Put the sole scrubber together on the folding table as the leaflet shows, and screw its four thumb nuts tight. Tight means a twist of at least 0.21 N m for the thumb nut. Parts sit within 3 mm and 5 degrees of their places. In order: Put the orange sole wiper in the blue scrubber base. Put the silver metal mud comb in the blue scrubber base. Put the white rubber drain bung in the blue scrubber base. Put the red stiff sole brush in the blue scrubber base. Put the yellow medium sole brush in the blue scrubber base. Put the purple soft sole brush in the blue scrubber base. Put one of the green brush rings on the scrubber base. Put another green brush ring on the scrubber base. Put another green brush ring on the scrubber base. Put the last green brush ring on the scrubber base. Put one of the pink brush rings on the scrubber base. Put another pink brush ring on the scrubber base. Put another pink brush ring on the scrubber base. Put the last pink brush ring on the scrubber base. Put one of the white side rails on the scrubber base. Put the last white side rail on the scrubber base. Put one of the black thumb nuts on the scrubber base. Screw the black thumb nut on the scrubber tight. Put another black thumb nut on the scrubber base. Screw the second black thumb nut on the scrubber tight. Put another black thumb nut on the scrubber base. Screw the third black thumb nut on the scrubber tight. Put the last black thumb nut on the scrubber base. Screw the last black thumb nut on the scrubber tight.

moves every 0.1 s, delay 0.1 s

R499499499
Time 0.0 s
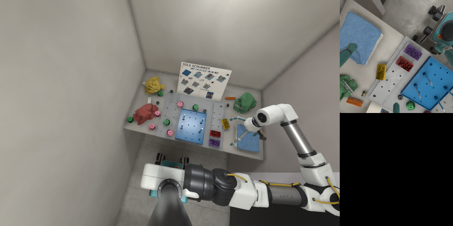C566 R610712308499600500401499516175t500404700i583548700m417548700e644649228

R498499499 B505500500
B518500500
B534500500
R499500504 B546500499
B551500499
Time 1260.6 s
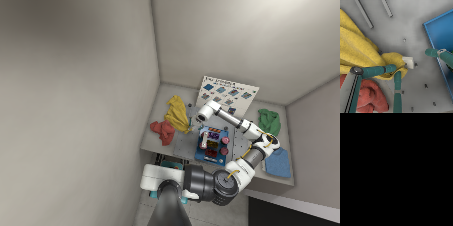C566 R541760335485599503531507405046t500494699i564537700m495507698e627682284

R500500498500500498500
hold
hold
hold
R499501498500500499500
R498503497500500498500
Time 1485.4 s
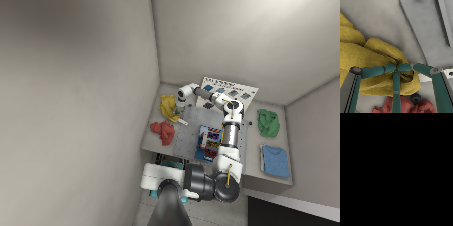C566 R515775372485598489531494405004t500492700i508505697m492505697e585665325

R489499491509481500500
R489499490509481501500
R489499491508482501500
R489500491508482501500
R489500491508482501500
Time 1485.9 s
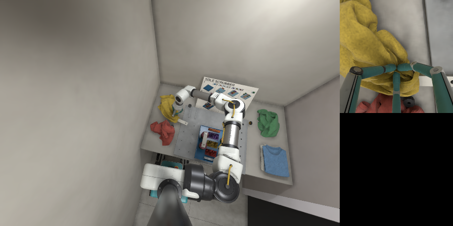C566 R510775370487599498556506418004t500493700i508505697m492505697e585662325

R490500491508481501500
R490499491508481501500
R491500492508483501500
R492500492507485501500
R493500493506487501500
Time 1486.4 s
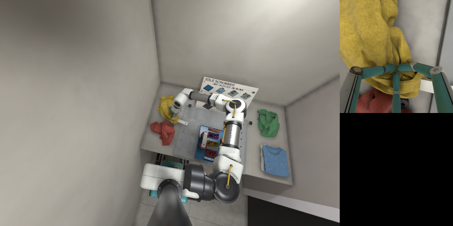C566 R507775368486599505574514434004t500493700i507505697m492505697e586661325

R494500494505489501500
R495500496504491501500
R495500497503493501500
hold
hold
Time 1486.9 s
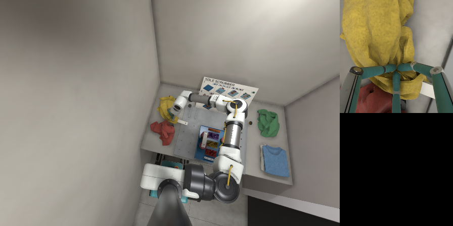C566 R504775366483598510583520448004t500493700i507505697m492505697e587661325

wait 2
R499499499
hold
R497499499
R496499500
R495499501
R495500502
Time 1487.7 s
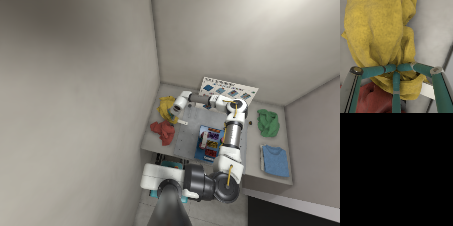C566 R504775366482598510583520449004t500493700i507505697m492505697e587661325

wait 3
R498499499
hold
hold
R497499500
R495499501
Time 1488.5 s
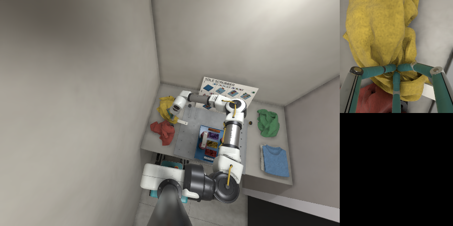C566 R503775367483598510583520449004t500493700i507505697m492505697e586661325

R494500501
R494500501
R495500501
hold
hold
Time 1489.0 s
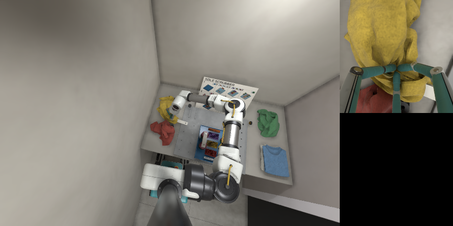C566 R501775367483598510583520449004t500493700i507506697m492505697e585661326

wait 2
R496499501
R495499501
R493499502
R493499502
hold
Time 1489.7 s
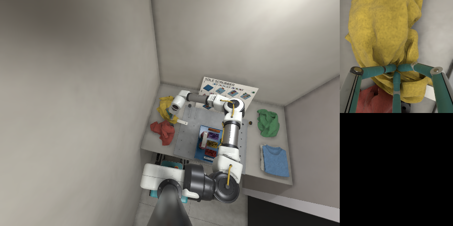C566 R500775368483598510583520449004t500493700i507506697m492506697e584662326

hold
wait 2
R495499501
R494499502
R493500502
R493500502
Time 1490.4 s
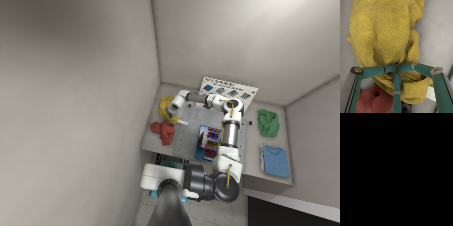C566 R500775369483598510583520449005t500493700i507507697m492506697e582662327

hold
hold
hold
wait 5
R494499501
R493499502
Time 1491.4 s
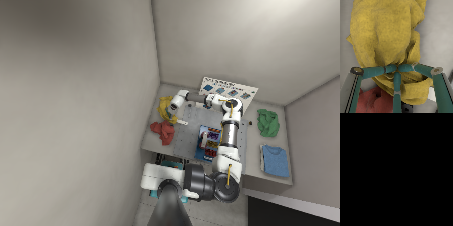C566 R499776369483598510583519449005t500494700i507507697m493507697e582662327

R491499503
R491499503
hold
hold
hold
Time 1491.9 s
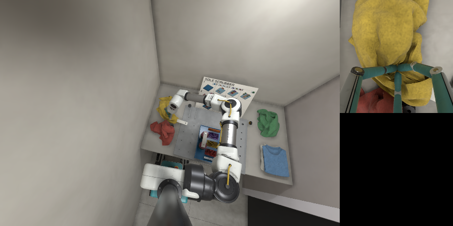C566 R497776369483598510584519449003t500495699i507505697m493508697e580663327

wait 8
Rt500510495m509490497
Rt500513494i483489491m517486491
hold
hold
Ri483489491
hold
Rm517485491
hold
hold
hold
R495499501
R494499502
R493499503
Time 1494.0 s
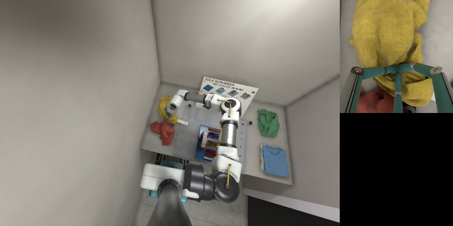C566 R497776370483598510583520449002t500496698i506504696m493509697e580663327

R493499503i483489491
hold
R494499502
hold
hold
Ri483489490
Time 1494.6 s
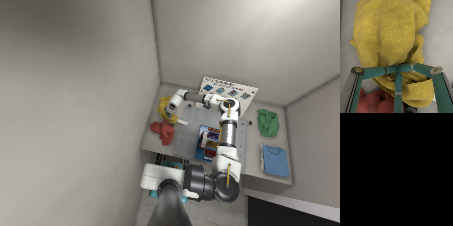C566 R496776370483598510583519448002t500497698i506505695m493510696e579663328

hold
Ri482489490
Rm517484490
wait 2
R493499501m518484490
R492499502
R491499503
hold
Ri482488491
hold
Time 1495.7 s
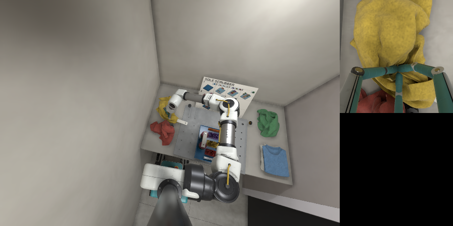C566 R495776371483598510583519448003t500498698i506506695m493511696e578663328

hold
R491499502
R490499503
hold
hold
R492498502m517482491
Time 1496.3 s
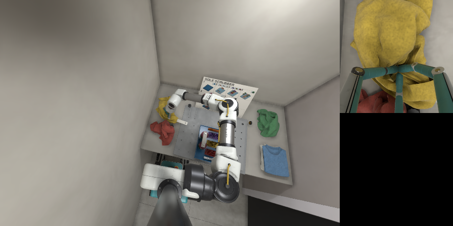C566 R494776371484598509584519448003t500499697i506507695m493512696e576664329

hold
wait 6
R492499503
R490499504
hold
hold
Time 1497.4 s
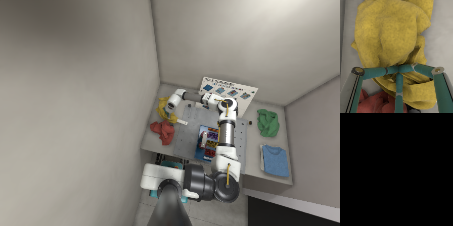C566 R494776372484598509584519448003t500499697i506507695m493512696e575664329

hold
hold
R492498502
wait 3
R490498503e498499501
R489498504
R489498504m517482491
hold
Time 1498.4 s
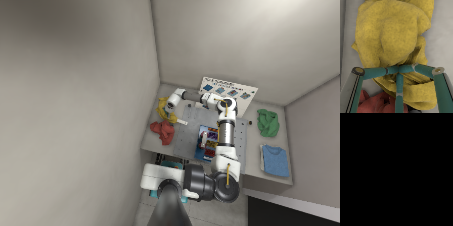C566 R493776372484598509584519448004t500499697i506508695m493513696e574663329

hold
hold
hold
hold
hold
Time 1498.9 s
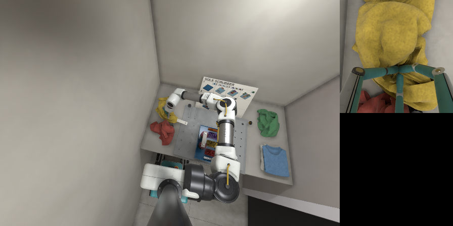C566 R492776372484598509584519448004t500500697i506508695m493513696e574663329

hold
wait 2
R491498503
R490498504
hold
R490498503
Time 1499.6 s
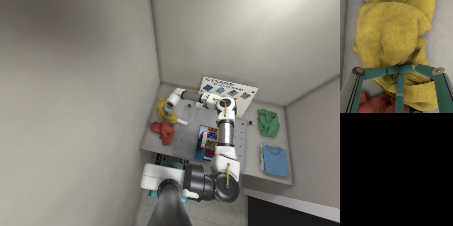C566 R492776373484598509584519448004t500500697i506508695m493513696e574663329

hold
hold
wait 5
R490497504
R489497504
R488497504
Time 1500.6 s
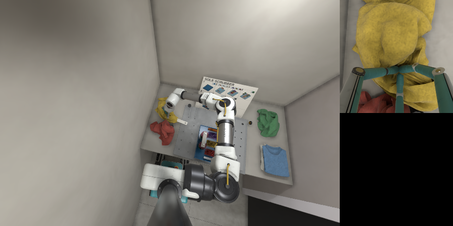C566 R491776373484598509584519448004t500500697i505508695m493513696e573663330

R492499502m516481491
hold
hold
hold
hold
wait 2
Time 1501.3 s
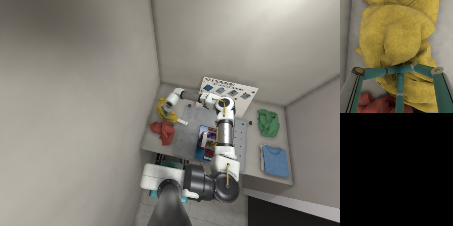C566 R491776373483598510584519448002t500500697i505505695m494513696e573664329

hold
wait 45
R492498502
R491498504
R490498504
hold
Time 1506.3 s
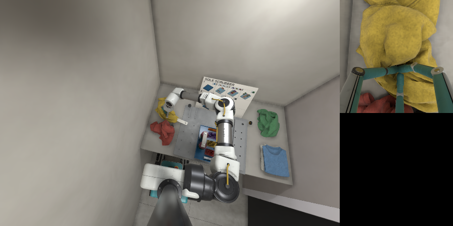C566 R490776374483598509584519448002t500500697i505505695m494514695e572664330

hold
hold
Rm514481491
R499500499
hold
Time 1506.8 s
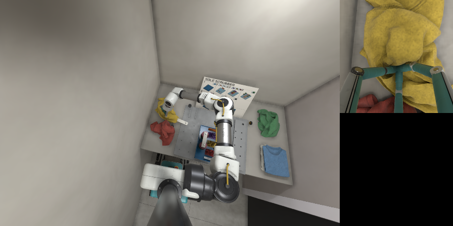C566 R489776374483598510583520449000t500498697i505502694m500506693e572664329

hold
R502499499
hold
hold
R500500499
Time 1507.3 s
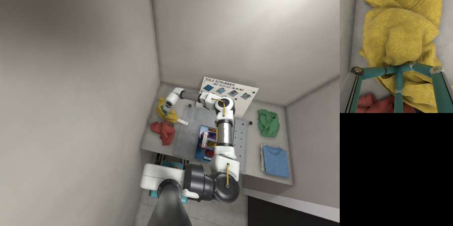C566 R490775374482598510583520449000t500497698i505502694m500506693e574664329

hold
hold
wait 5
R497499500
R495499501
hold
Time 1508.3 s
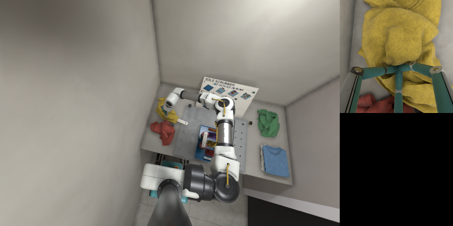C566 R490776374482598510583520449000t500497698i505502694m500506693e573664329

hold
hold
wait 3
R496499500
hold
hold
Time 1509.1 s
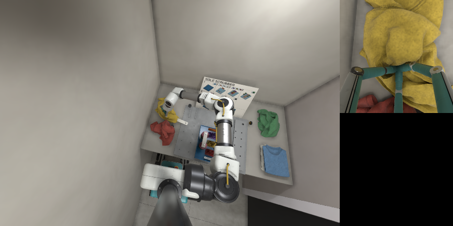C566 R489776374482598510583520449000t500497698i505502694m500506693e572664329

hold
hold
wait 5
R497500501
R495500502
hold
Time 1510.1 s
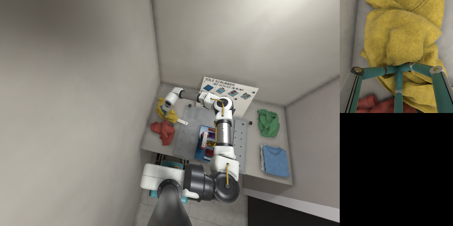C566 R488776375482598510583520449000t500497697i505502694m500506693e572664330

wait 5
R498499499
hold
hold
R496499500
R495499501
R495499501
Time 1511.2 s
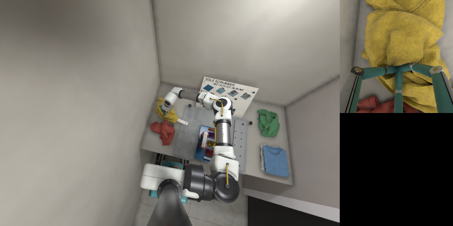C566 R487776375482598510583520449000t500497697i505502694m500506693e571665330

hold
hold
R498500500
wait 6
R497499500
R495499501
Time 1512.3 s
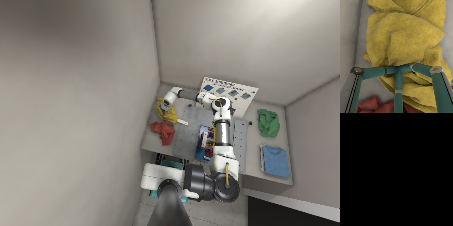C566 R486776376482598510583520449000t500497697i505502694m500506693e570665330

R494499501
hold
hold
hold
hold
hold
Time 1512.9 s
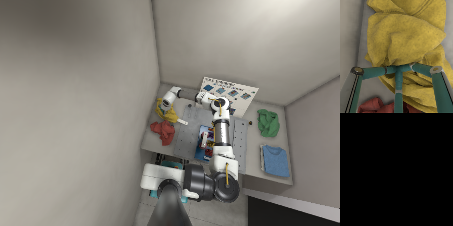C566 R485776376482598510583520449000t500497697i505502694m500506693e568665330

hold
hold
hold
R497499500
R495499501
R495499502
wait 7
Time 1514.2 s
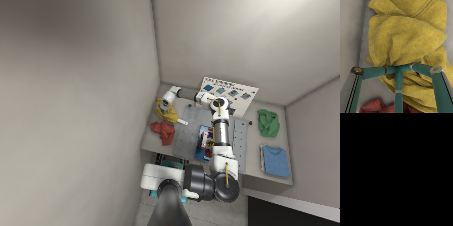C566 R484775377482598510583520449000t500497697i505502694m500506693e568665330

hold
R496500500
R494499501
hold
hold
R498500500
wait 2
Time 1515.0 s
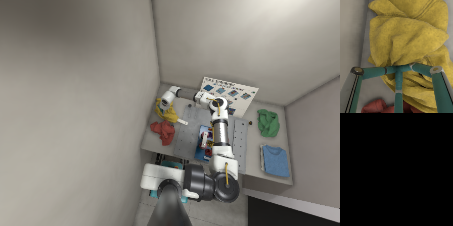C566 R483775377482598510583520449000t500497697i505502694m500506693e566666330

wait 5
R497499501
R495499502
R494499502
hold
hold
